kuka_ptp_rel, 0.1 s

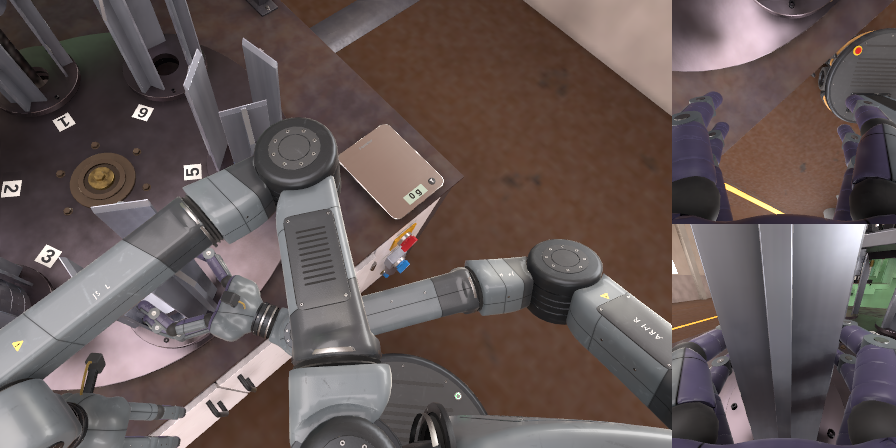R joints 57 -15 -104 88 142 35 8, 310 549 144, 26 96 0, 96 -26 0, 85, tips 22 -52 176, 22 52 176, -22 67 175, -22 -67 175. L joints 85 8 98 129 -82 -88 -48, 77 574 132, 0 0 -100, 0 -100 0, 151, tips 22 88 176, 22 -88 176, -22 -88 176, -22 88 176. Torso joints 555. Camera 127 274 933, 38 -2 -92, 8 -100 6

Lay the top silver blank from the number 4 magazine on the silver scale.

R: PTP_REL {A1 1.25, A2 0.02, A3 0.76, A4 0.94, A5 2.18, A6 0.31, A7 -1.23}
R: GRIP(86.0)
